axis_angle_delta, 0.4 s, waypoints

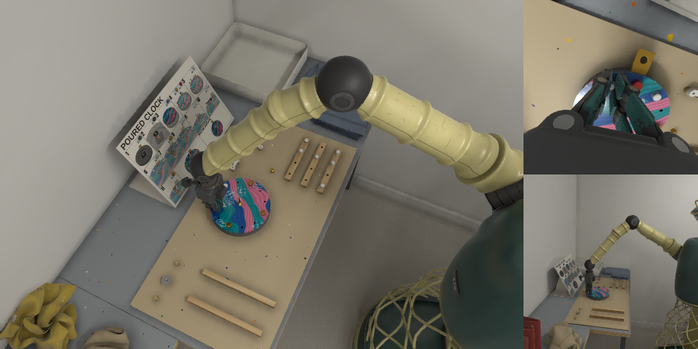R 857 -259 64, 0 -1 -100, -32 -95 1, 8. Base. Camera 616 369 1336, 7 -51 -86, -99 -11 -1

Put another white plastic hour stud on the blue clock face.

position: 0.0 0.0 -0.4; rotation: 0.90 0.36 -0.24 0.1; gripper: 2.2
base: 0.0 0.0 0.0
